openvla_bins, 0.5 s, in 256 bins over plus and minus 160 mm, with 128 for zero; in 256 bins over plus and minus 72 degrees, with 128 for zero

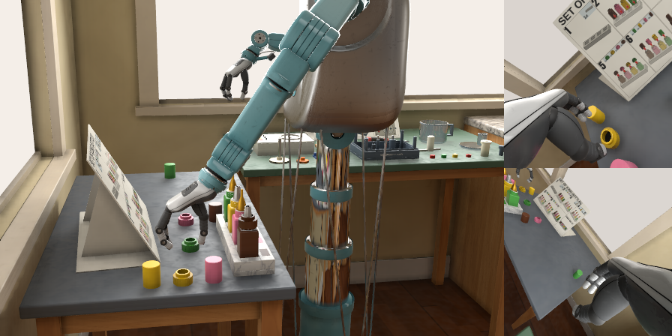R -58 -261 2120, -1 97 26, -87 12 -48, 35, tips 16 22 124, 21 72 126, 4 72 125. L -146 157 1272, 0 96 27, 97 -6 22, 55, tips 15 -12 124, 21 -82 125, 4 -82 125. Base. Camera 588, 1 -96 -26

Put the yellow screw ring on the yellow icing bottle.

128 128 128 128 128 128 94 128 128 128 128 128 128 128 128 128 123 155 133 129 69 112 148 128 128 128 128 128 128 128 128 128 128 128 128
